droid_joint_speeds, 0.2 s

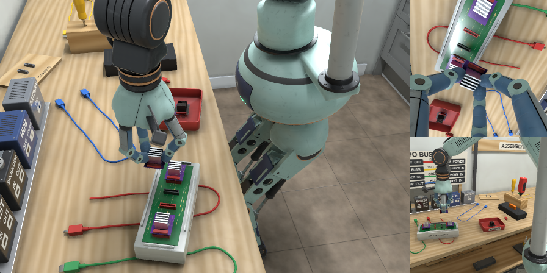R joints -49 27 95 -10 53 75, 341 387 982, 3 -1 -100, 94 -35 3, 14, tips 0 -30 146, 8 4 145, -4 4 145. Torso joints 271. Base. Camera 333 843 1444, -14 -71 -69, -98 19 0

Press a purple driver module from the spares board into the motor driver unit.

[-0.20, 0.26, -0.20, -0.03, -0.03, 0.23, 1.00, 0.000, 0.000, 0.000, 0.000, 0.000, 0.000, 0.000, 0.000, 0.000, 0.000, 0.000, 0.000, 0.00]
